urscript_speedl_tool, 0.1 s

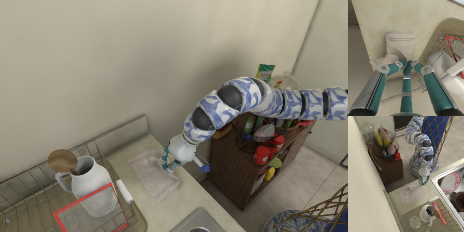R -41 552 393, -47 88 -1, -84 -45 -30, 0, tips 0 -9 148, 4 5 147, -5 6 148. Camera 1573, -2 64 77, 100 4 0

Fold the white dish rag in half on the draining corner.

speedl(in_tool([0.050, 0.020, 0.096, 0.17, 0.19, -0.49]), a=5)
rq_move(180)
set_thumb([0.000, 0.000, 0.000])
set_index([0.000, 0.000, 0.000])
set_middle([0.000, 0.000, 0.000])
